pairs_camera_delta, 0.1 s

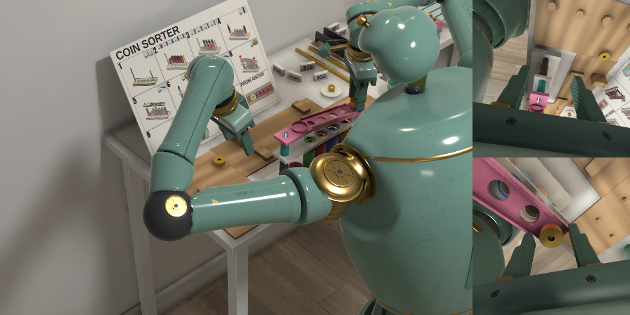R 283 -137 1852, 1 77 64, -15 -63 76, 45. L 5 -33 1639, 26 58 77, -65 -49 58, 55. Base. Camera 1241, 0 -76 -64

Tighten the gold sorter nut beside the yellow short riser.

R: position x=+1 y=-1 z=+0 rotation rx=-0.1 ry=-11.4 rz=-9.6 | L: position x=+0 y=+0 z=+0 | base forward=+0 left=+0 turn_left=+0.0
